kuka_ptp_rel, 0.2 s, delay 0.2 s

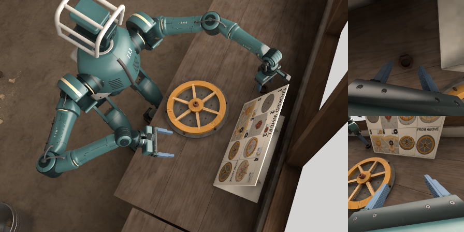R joints 93 59 -87 123 -106 46 27, 488 -109 935, 55 55 -62, 71 -71 0, 91. L joints 103 36 -119 40 -67 85 -9, 606 412 850, 0 0 -100, -17 -98 0, 64. Torso joints 255. Base. Camera 889 -318 2081, -37 25 -90, 74 66 -12

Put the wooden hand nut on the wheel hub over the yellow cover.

L: PTP_REL {A1 -1.07, A2 0.02, A3 0.09, A4 0.06, A5 -0.09, A6 -1.04, A7 0.06}
